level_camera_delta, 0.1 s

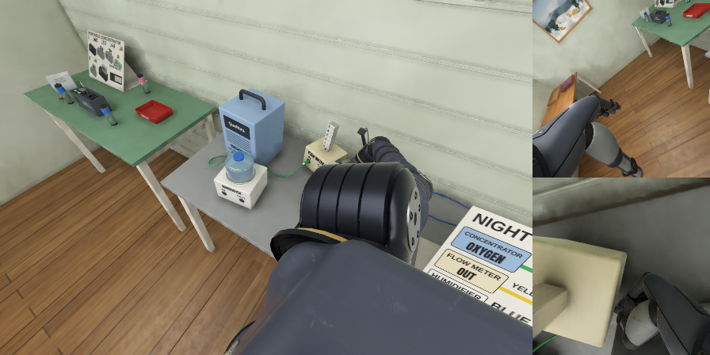R 273 688 599, -88 47 -4, 46 86 21, 0, tips 21 44 80, 17 47 124, 6 44 74, -10 40 66, -22 39 59. L -438 269 -60, 0 100 0, 85 0 -53, 96, tips 15 12 123, 21 -106 124, 4 -106 125, -13 -107 122, -28 -104 102. Base. Head -58 50. Camera 738, 0 76 64, 100 0 0

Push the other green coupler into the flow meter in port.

R494498508501500501500t500500500i499504501m500500500r500500500l500500500 L499501502500500500500 B500500500 E501500
